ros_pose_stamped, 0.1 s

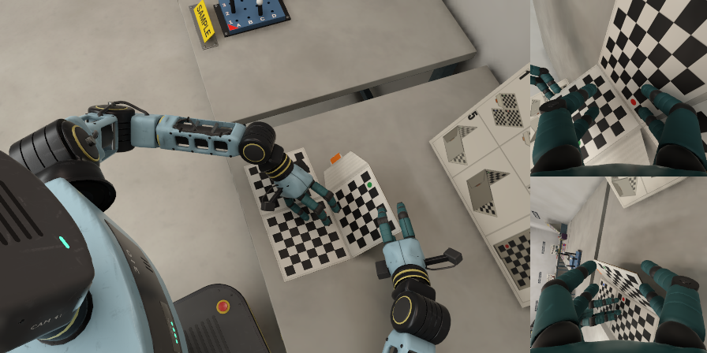R 557 -26 127, 44 74 -51, 11 -61 -78, 58, tips 19 -37 131, 19 37 131, -19 38 131, -19 -37 131. L 455 92 41, 34 -65 -68, -30 61 -73, 58, tips 19 37 131, 19 -37 131, -19 -37 131, -19 38 131. Base. Camera 236 -164 938, 15 40 -91, 89 -44 -4
right_pose: {position: {x: 0.5567, y: -0.0261, z: 0.1274}, orientation: {x: -0.868, y: 0.052, z: -0.230, w: 0.437}}
right_gripper: {position: 0.0580}
right_thumb: {thumb_x: 0.0186, thumb_y: -0.0367, thumb_z: 0.1313}
right_index: {index_x: 0.0186, index_y: 0.0374, index_z: 0.1309}
right_middle: {middle_x: -0.0186, middle_y: 0.0384, middle_z: 0.1306}
right_ring: {ring_x: -0.0186, ring_y: -0.0372, ring_z: 0.1310}
left_pose: {position: {x: 0.4554, y: 0.0921, z: 0.0414}, orientation: {x: -0.211, y: 0.892, z: -0.388, w: 0.096}}
left_gripper: {position: 0.0576}
left_thumb: {thumb_x: 0.0186, thumb_y: 0.0373, thumb_z: 0.1311}
left_index: {index_x: 0.0186, index_y: -0.0365, index_z: 0.1312}
left_middle: {middle_x: -0.0186, middle_y: -0.0365, middle_z: 0.1312}
left_ring: {ring_x: -0.0186, ring_y: 0.0376, ring_z: 0.1310}
base: {forward: 0.0000, left: 0.0000, turn_left: 0.000}

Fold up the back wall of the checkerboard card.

right_pose: {position: {x: 0.5396, y: -0.0337, z: 0.1371}, orientation: {x: -0.868, y: 0.019, z: -0.251, w: 0.428}}
right_gripper: {position: 0.0586}
right_thumb: {thumb_x: 0.0186, thumb_y: -0.0369, thumb_z: 0.1313}
right_index: {index_x: 0.0186, index_y: 0.0379, index_z: 0.1309}
right_middle: {middle_x: -0.0186, middle_y: 0.0308, middle_z: 0.1302}
right_ring: {ring_x: -0.0186, ring_y: -0.0373, ring_z: 0.1310}
left_pose: {position: {x: 0.4529, y: 0.0945, z: 0.0252}, orientation: {x: -0.212, y: 0.893, z: -0.387, w: 0.092}}
left_gripper: {position: 0.0886}
left_thumb: {thumb_x: 0.0185, thumb_y: 0.0680, thumb_z: 0.1261}
left_index: {index_x: 0.0186, index_y: -0.0369, index_z: 0.1313}
left_middle: {middle_x: -0.0186, middle_y: -0.0369, middle_z: 0.1313}
left_ring: {ring_x: -0.0186, ring_y: 0.0671, ring_z: 0.1270}
base: {forward: -0.0001, left: -0.0001, turn_left: 0.000}
